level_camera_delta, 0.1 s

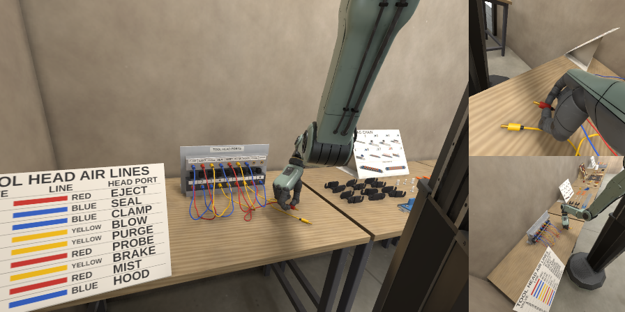R 234 435 690, 10 99 -12, -80 1 -60, 1, tips 22 41 128, 25 68 130, 8 54 76, -13 51 67. Base. Camera 491, 2 32 95, 100 -6 0

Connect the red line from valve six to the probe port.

R504486502498527499499t501506498i501494497m500499501r500499501 B500500500
